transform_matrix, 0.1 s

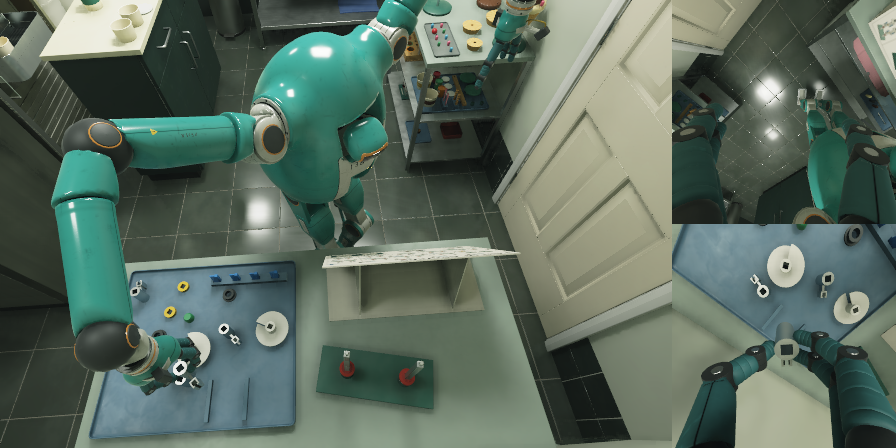R 228 -682 226, 0 0 -100, 3 100 0, 15, tips 0 -16 144, 12 18 146, -12 15 146. L 300 320 361, 0 0 -100, 0 -100 0, 126, tips 0 75 145, 12 -74 147, -12 -74 147. Base. Camera 540 -544 939, -36 37 -86, 75 66 -3
right matrix: -0.999 0.034 0.001 0.228 0.034 0.999 -0.002 -0.682 -0.001 -0.002 -1.000 0.226; gripper: 0.015; thumb: 0.000 -0.016 0.144; index: 0.012 0.018 0.146; middle: -0.012 0.015 0.146
left matrix: 1.000 -0.003 0.004 0.300 -0.003 -1.000 0.000 0.320 0.004 0.000 -1.000 0.361; gripper: 0.126; thumb: 0.000 0.075 0.145; index: 0.012 -0.074 0.147; middle: -0.012 -0.074 0.147
base: 0.000 0.000 0.000

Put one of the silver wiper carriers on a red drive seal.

right matrix: -0.999 -0.053 0.001 0.248 -0.053 0.999 -0.002 -0.649 -0.001 -0.002 -1.000 0.245; gripper: 0.001; thumb: 0.000 0.005 0.134; index: 0.012 0.000 0.139; middle: -0.012 -0.002 0.139
left matrix: 1.000 -0.003 0.003 0.300 -0.003 -1.000 -0.001 0.321 0.003 0.001 -1.000 0.360
